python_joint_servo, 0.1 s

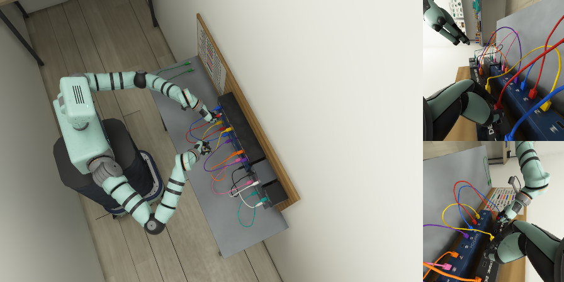R joints 40 80 -17 120 90 -64 -17, 517 -297 1130, 66 -26 -71, 37 93 0, 0, tips 13 32 105, 14 47 105, 5 36 63. L joints 80 11 -45 66 62 -63 -22, 627 -135 1092, 72 1 -70, -4 100 -2, 3, tips 14 -29 104, 13 -51 105, 6 -38 52. Torso joints 283. Base. Camera 298 -740 2576, 16 31 -94, 91 -41 2
right.servo_j([0.690, 1.402, -0.295, 2.092, 1.563, -1.112, -0.296])
right.gripper.move(0.000)
right.move_thumb(0.013, 0.032, 0.105)
right.move_index(0.014, 0.047, 0.105)
right.move_middle(0.005, 0.036, 0.063)
left.servo_j([1.405, 0.183, -0.784, 1.157, 1.084, -1.095, -0.385])
left.gripper.move(0.003)
left.move_thumb(0.014, -0.029, 0.104)
left.move_index(0.013, -0.051, 0.105)
left.move_middle(0.006, -0.038, 0.052)
torso.move(0.283)
base.move(0.000, 0.000, 0.000)

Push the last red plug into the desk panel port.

right.servo_j([0.690, 1.401, -0.295, 2.090, 1.563, -1.112, -0.298])
right.move_middle(0.006, 0.036, 0.062)
left.servo_j([1.404, 0.183, -0.784, 1.156, 1.083, -1.094, -0.385])
left.gripper.move(0.000)
left.move_thumb(0.016, -0.040, 0.100)
left.move_index(0.015, -0.039, 0.101)
left.move_middle(0.006, -0.038, 0.053)
